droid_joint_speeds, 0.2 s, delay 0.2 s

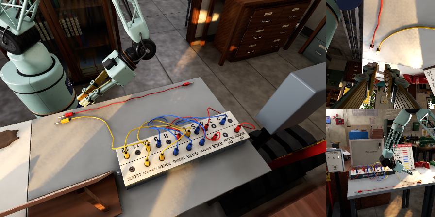R joints 36 37 122 -38 75 -15, 261 -416 115, -85 -11 -51, 13 -99 0, 19. Torso joints 15. Base. Camera 365 -995 700, 26 56 -79, 93 -37 5

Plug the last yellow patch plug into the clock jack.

[0.06, 0.04, 0.11, -0.08, -0.13, 0.09, 0.89, 0.000, 0.000, 0.000, 0.00]
